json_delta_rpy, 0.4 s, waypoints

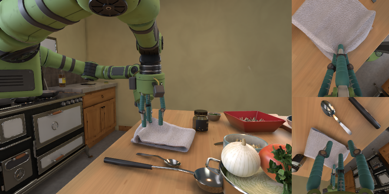R 411 -259 111, 6 7 -100, -97 -25 -7, 45. L 504 -86 54, -5 -50 -87, -92 -31 23, 12. Camera 122 -745 271, 48 86 -15, 87 -49 0

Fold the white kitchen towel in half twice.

{"right": {"position": {"x": -0.2, "y": -0.1, "z": -0.2}}, "left": {"position": {"x": 4.4, "y": -28.2, "z": 40.8}, "rotation": {"roll": 0.0, "pitch": 0.1, "yaw": 0.0}, "grip": 0.06}}
